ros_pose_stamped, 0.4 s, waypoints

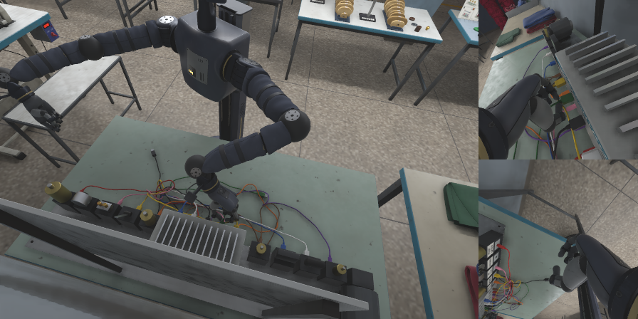R 657 -242 153, -24 91 -34, 9 -33 -94, 10, tips 18 29 107, 18 65 108, 6 43 74, -10 41 66, -22 40 59. L 486 490 102, 29 15 -95, 45 -89 0, 1, tips 18 -35 106, 18 -59 107, 7 -44 69, -10 -41 62, -22 -40 56. Base. Camera 684 677 862, -46 -34 -82, -65 76 5
right_pose: {position: {x: 0.6567, y: -0.2420, z: 0.1535}, orientation: {x: -0.812, y: -0.105, z: 0.072, w: 0.570}}
right_gripper: {position: 0.0105}
right_thumb: {thumb_x: 0.0177, thumb_y: 0.0286, thumb_z: 0.1066}
right_index: {index_x: 0.0179, index_y: 0.0650, index_z: 0.1079}
right_middle: {middle_x: 0.0060, middle_y: 0.0432, middle_z: 0.0742}
right_ring: {ring_x: -0.0101, ring_y: 0.0405, ring_z: 0.0658}
right_little: {little_x: -0.0217, little_y: 0.0396, little_z: 0.0594}
left_pose: {position: {x: 0.4864, y: 0.4904, z: 0.1024}, orientation: {x: -0.959, y: -0.230, z: -0.161, w: 0.037}}
left_gripper: {position: 0.0013}
left_thumb: {thumb_x: 0.0179, thumb_y: -0.0349, thumb_z: 0.1058}
left_index: {index_x: 0.0185, index_y: -0.0585, index_z: 0.1068}
left_middle: {middle_x: 0.0065, middle_y: -0.0438, middle_z: 0.0685}
left_ring: {ring_x: -0.0099, ring_y: -0.0408, ring_z: 0.0622}
left_little: {little_x: -0.0217, little_y: -0.0399, little_z: 0.0560}
base: {forward: 0.0000, left: 0.0000, turn_left: 0.000}

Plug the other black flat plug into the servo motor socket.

right_pose: {position: {x: 0.6567, y: -0.2423, z: 0.1535}, orientation: {x: -0.813, y: -0.104, z: 0.070, w: 0.569}}
right_thumb: {thumb_x: 0.0174, thumb_y: 0.0283, thumb_z: 0.1061}
right_index: {index_x: 0.0179, index_y: 0.0656, index_z: 0.1079}
right_middle: {middle_x: 0.0059, middle_y: 0.0435, middle_z: 0.0739}
right_ring: {ring_x: -0.0100, ring_y: 0.0405, ring_z: 0.0659}
right_little: {little_x: -0.0216, little_y: 0.0396, little_z: 0.0595}
left_pose: {position: {x: 0.4777, y: 0.4871, z: 0.1272}, orientation: {x: -0.960, y: -0.226, z: -0.161, w: 0.037}}
left_gripper: {position: 0.0075}
left_thumb: {thumb_x: 0.0179, thumb_y: -0.0309, thumb_z: 0.1060}
left_index: {index_x: 0.0180, index_y: -0.0625, index_z: 0.1076}
left_middle: {middle_x: 0.0065, middle_y: -0.0436, middle_z: 0.0747}
left_ring: {ring_x: -0.0099, ring_y: -0.0408, ring_z: 0.0642}
left_little: {little_x: -0.0217, little_y: -0.0398, little_z: 0.0590}
base: {forward: -0.0001, left: 0.0000, turn_left: 0.000}
